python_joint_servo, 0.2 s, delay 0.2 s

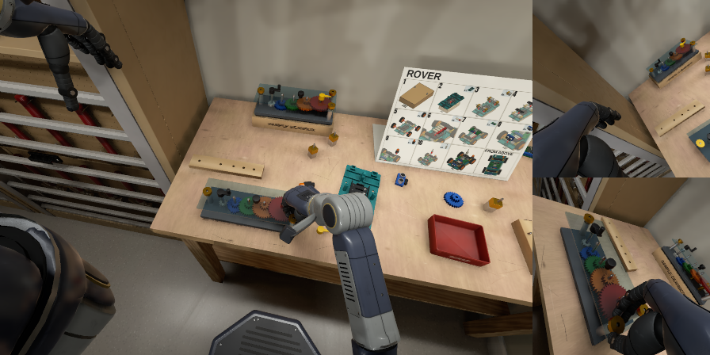R joints -67 8 43 107 5 -77 -17, 404 5 82, 0 -1 -100, 76 65 -1, 19, tips 15 29 124, 24 63 126, 6 63 125, -10 40 66, -21 39 60. L joints 70 80 -31 105 74 -115 18, 406 374 434, 0 0 -100, -100 0 0, 96, tips 15 12 123, 21 -106 124, 4 -106 125, -13 -107 122, -28 -104 102. Torso joints 655. Base. Head 12 55. Camera 102 17 685, 56 12 -82, 21 -98 0
right.servo_j([-1.174, 0.132, 0.746, 1.871, 0.087, -1.352, -0.297])
right.gripper.move(0.019)
right.move_thumb(0.015, 0.029, 0.124)
right.move_index(0.024, 0.063, 0.126)
right.move_middle(0.006, 0.063, 0.125)
right.move_ring(-0.010, 0.040, 0.066)
right.move_little(-0.021, 0.039, 0.060)
left.servo_j([1.220, 1.392, -0.546, 1.834, 1.300, -2.010, 0.310])
left.gripper.move(0.096)
left.move_thumb(0.015, 0.012, 0.123)
left.move_index(0.021, -0.106, 0.124)
left.move_middle(0.004, -0.106, 0.125)
left.move_ring(-0.013, -0.107, 0.122)
left.move_little(-0.028, -0.104, 0.102)
torso.move(0.655)
base.move(0.000, 0.000, 0.000)
head.move(0.209, 0.961)

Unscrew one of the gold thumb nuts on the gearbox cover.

right.servo_j([-0.975, 0.305, 0.782, 1.724, 0.346, -1.618, -1.011])
right.gripper.move(0.017)
right.move_thumb(0.015, 0.031, 0.125)
right.move_index(0.023, 0.063, 0.125)
left.servo_j([1.220, 1.394, -0.545, 1.833, 1.301, -2.011, 0.310])
head.move(0.208, 0.959)
